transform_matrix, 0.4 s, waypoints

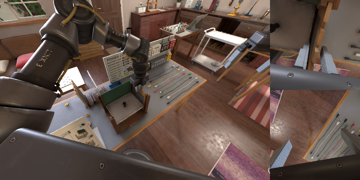R 520 -361 1233, 0 0 -100, 0 100 0, 110. L 525 70 984, 0 0 -100, 74 -67 0, 25. Base. Head 12 50. Camera 126 16 1455, 63 13 -77, 21 -98 0
right matrix: -1.000 0.000 -0.001 0.520 0.000 1.000 0.000 -0.361 0.001 0.000 -1.000 1.233; gripper: 0.110
left matrix: 0.674 0.739 0.001 0.525 0.739 -0.674 -0.001 0.070 -0.001 0.001 -1.000 0.984; gripper: 0.025
base: 0.000 0.000 0.000
head: 0.207 0.874

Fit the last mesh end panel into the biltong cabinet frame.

left matrix: 0.674 0.739 0.001 0.527 0.739 -0.674 -0.001 0.078 0.000 0.001 -1.000 1.037
